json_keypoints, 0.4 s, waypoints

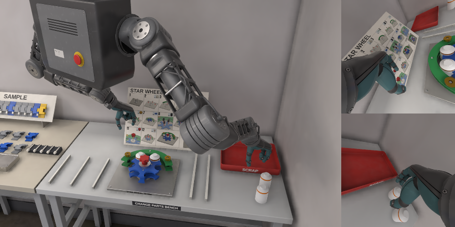R 355 -522 118, 0 1 -100, 90 -43 0, 57, tips 15 11 124, 24 83 125, 7 83 126, -10 40 66. L 219 80 141, 0 0 -100, -94 35 0, 34, tips 15 -13 125, 15 -81 126, 6 -44 74, -10 -40 66. Base. Camera -622 -822 860, 70 53 -48, 60 -80 0
{"right": {"points": [355.1, -522.3, 238.1, 320.5, -504.9, 118.1, 390.0, -538.3, 118.0], "thumb": [14.9, 10.7, 124.4], "index": [24.1, 83.0, 125.5], "middle": [6.8, 82.7, 125.5], "ring": [-10.0, 40.3, 65.8]}, "left": {"points": [219.0, 80.3, 261.0, 194.1, 89.6, 141.0, 244.7, 71.0, 141.1], "thumb": [15.1, -13.2, 124.5], "index": [14.9, -80.6, 125.6], "middle": [6.2, -43.8, 74.3], "ring": [-9.9, -39.9, 66.0]}, "base": [0.0, 0.0, 0.000]}

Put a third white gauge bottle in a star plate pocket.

{"right": {"points": [375.2, -568.0, 202.9, 342.0, -547.3, 83.1, 408.3, -587.6, 82.8], "thumb": [15.2, 10.4, 124.4], "index": [24.1, 83.2, 125.5], "middle": [6.8, 82.9, 125.6], "ring": [-10.0, 40.3, 65.9]}, "left": {"points": [218.8, 80.6, 260.9, 193.9, 90.0, 140.8, 244.3, 71.4, 140.9], "thumb": [15.1, -13.4, 124.5], "index": [15.3, -80.6, 125.6], "middle": [6.3, -43.8, 74.4], "ring": [-9.9, -39.9, 66.1]}, "base": [-0.1, 0.1, 0.000]}
